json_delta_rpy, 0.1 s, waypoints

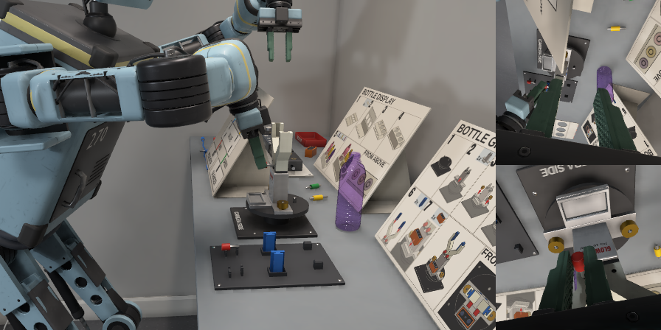R 476 -57 153, 31 7 -95, -21 98 1, 13. L 501 212 364, 7 -37 -93, 98 19 0, 33. Base. Camera 527 -1025 425, -8 96 -28, 100 9 3

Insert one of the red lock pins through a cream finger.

{"right": {"position": {"x": 10.6, "y": 1.1, "z": -0.1}, "rotation": {"roll": -0.5, "pitch": 0.2, "yaw": 0.4}, "grip": 0.09}, "left": {"position": {"x": -0.4, "y": 0.4, "z": 0.8}}, "base": {"forward": -0.2, "left": -0.4, "turn_left": 0.0}}
